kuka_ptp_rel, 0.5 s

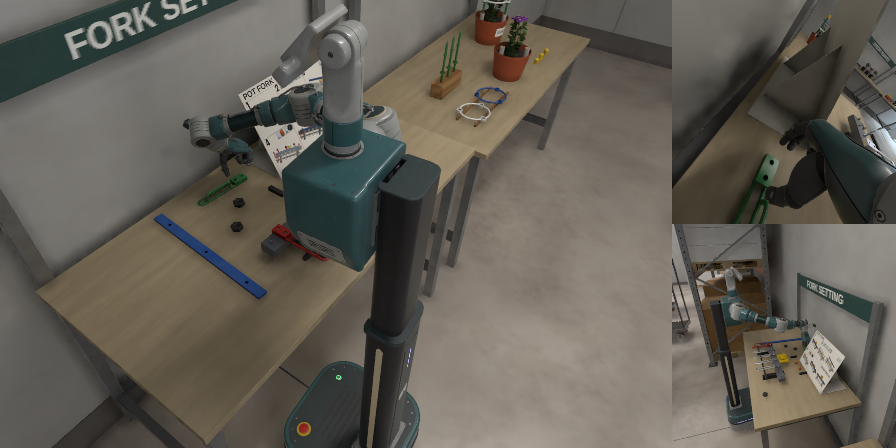R joints 71 30 -90 64 54 -102 137, 609 -264 60, 0 0 -100, -18 -98 0, 64, tips 15 8 125, 24 86 126, 6 86 125, -10 40 66, -22 39 59. Torso joints 780. Base. Camera -348 669 1074, 38 -61 -70, -85 -53 0

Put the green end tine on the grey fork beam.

PTP_REL {A1 -1.23, A2 -0.74, A3 0.09, A4 -1.39, A5 -0.45, A6 1.39, A7 0.08}
GRIP(63.8)
